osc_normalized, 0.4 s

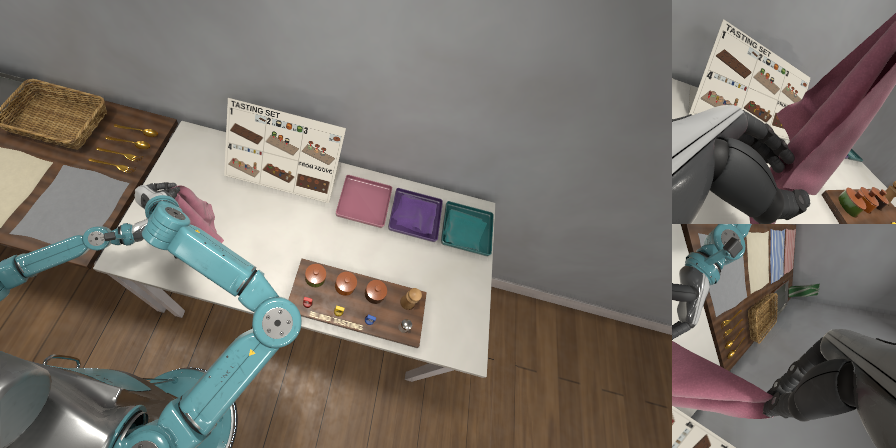R 563 -27 1252, 79 -2 -61, 2 100 0, 0, tips 16 39 126, 22 48 125, 7 46 125. L 541 4 1006, -10 -97 -24, -99 10 0, 32, tips 15 -24 124, 21 -70 125, 4 -71 125. Base. Camera 171 -463 2051, 46 3 -89, 25 -96 10

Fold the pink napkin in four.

[0.000, 0.000, 0.000, 0.000, 0.000, 0.000, 0.99, 0.000, 0.000, 0.000, 0.000, 0.000, 0.000, 0.000, 0.000, 0.000, -0.033, -0.038, -0.014, 0.000, 0.000, 0.000, 0.51, -0.002, -0.029, 0.001, 0.000, 0.025, 0.000, -0.004, 0.029, 0.001, 0.000, 0.000, 0.000]
